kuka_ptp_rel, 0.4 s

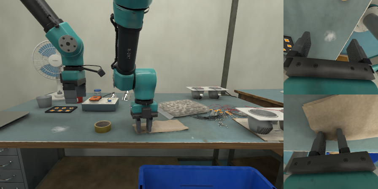R joints -20 62 90 -30 39 0, 676 -10 17, 0 0 -100, 71 -71 0, 30. L joints -7 34 119 -36 35 -17, 560 230 132, 0 0 -100, -82 -57 0, 90. Camera 223 -285 277, 82 52 -23, 53 -85 1

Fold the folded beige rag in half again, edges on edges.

R: PTP_REL {A1 -0.46, A2 -0.86, A3 -0.26, A4 0.84, A5 1.08, A6 -0.58}
